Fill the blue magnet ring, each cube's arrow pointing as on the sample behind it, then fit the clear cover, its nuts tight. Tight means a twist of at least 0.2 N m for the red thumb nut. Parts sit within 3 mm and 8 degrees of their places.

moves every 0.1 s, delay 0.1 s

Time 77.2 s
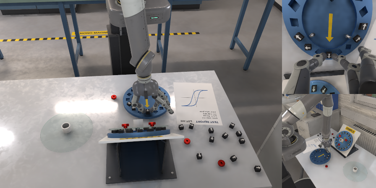C543 R506705442509599494600491504014t500480676i530599675m500518678r470607670e485541449

Rt500495500m500504500r500500501
Rt500493500i500513492m500505500r500508494
Rt500493500i500519488r500508495
Ri500519487r500514489
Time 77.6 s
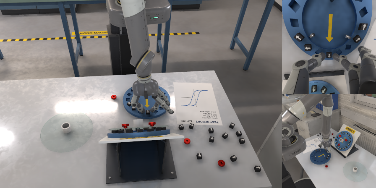C543 R506705442509599494600491504023t500476676i530601674m500522678r470607671e485541449

Ri500512491
Ri500509493m500501500r500510492
Rr500506495
Rt500499501i500504496r500504497
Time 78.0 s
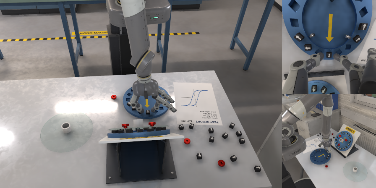C543 R506705442509599494600491504029t500472675i530620661m500524678r470621660e485541449

hold
Ri500503497r500501499
R500499501i500503497
R500491502t500500501i500503497
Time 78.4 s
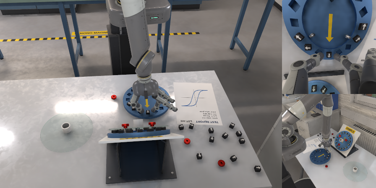C543 R506705442509599494600491504030t500472676i530620661m500525678r470624658e485540449

R502481502t500501500i500503497
R509475498i500503497
R517476494500499500500i500503497
R530485489
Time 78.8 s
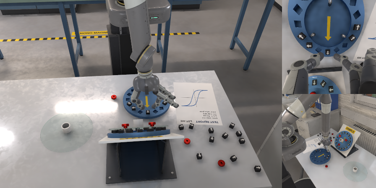C543 R508698442509599494600491504030t500472676i530619662m500525678r470624657e488533454

R541494484501499501500i500503497
R547499482i500503497
R548501482500499501500
R545501482500499501500i500505496
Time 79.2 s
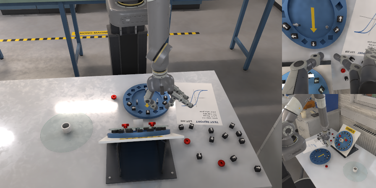C543 R524694436509600495600492505030t500472676i530616664m500525678r470624657e510531460

R544501481500498501500
R545501480500498501500e549515517
R546502481500499501500i500505496e546518517
R548501481500499501500i500504496e539519515
